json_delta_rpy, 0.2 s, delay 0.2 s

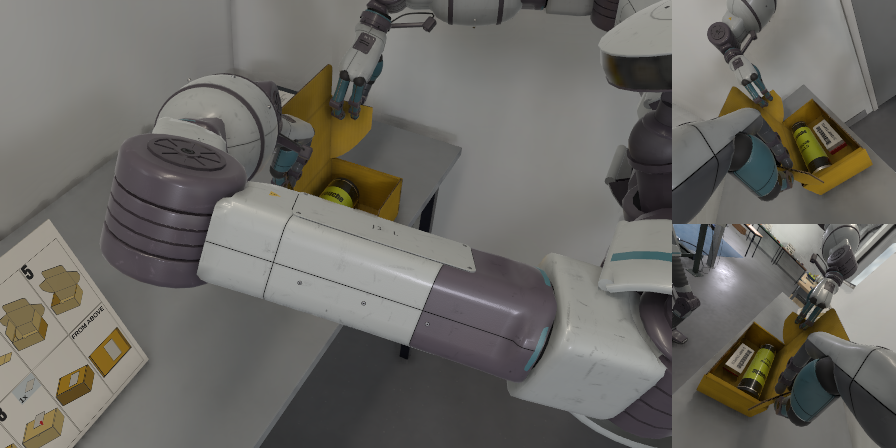R 680 -428 1024, 13 4 -99, 4 100 4, 11, tips 20 37 152, 29 60 153, 6 77 155. L 680 -153 1023, 13 -4 -99, -3 100 -5, 7, tips 22 -40 152, 29 -60 152, 7 -76 153. Base. Camera 156 753 1810, 32 -69 -65, -89 -45 4

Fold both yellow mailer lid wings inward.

{"right": {"grip": 0.00, "thumb": {"thumb_x": -0.6, "thumb_y": -3.3, "thumb_z": 1.4}, "index": {"index_x": -0.2, "index_y": 2.1, "index_z": 1.3}, "middle": {"middle_x": -0.1, "middle_y": 1.1, "middle_z": 1.1}}, "left": {"grip": 0.00}}
